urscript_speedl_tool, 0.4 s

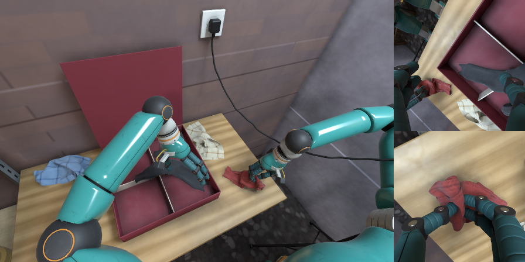R 287 658 351, -23 97 -1, -97 -23 -5, 5, tips 0 -11 144, 12 12 146, -12 12 146. L 9 540 294, 33 93 -19, -81 38 45, 120, tips 0 70 145, 12 -68 146, -12 -67 146. Base. Camera 1447, 6 75 65, 100 -8 0

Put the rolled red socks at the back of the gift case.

speedl(in_tool([-0.003, 0.026, -0.019, -0.51, -0.01, 0.00]), a=5) # right
rq_move(255) # right
set_thumb([0.000, 0.000, 0.000]) # right
set_index([0.000, 0.000, 0.000]) # right
set_middle([0.000, 0.000, 0.000]) # right
speedl(in_tool([0.000, 0.000, 0.000, 0.00, 0.00, 0.00]), a=5) # left
rq_move(12) # left
set_thumb([0.000, 0.000, 0.000]) # left
set_index([0.000, 0.000, 0.000]) # left
set_middle([0.000, 0.000, 0.000]) # left
set_base([0.000, 0.000, 0.000])
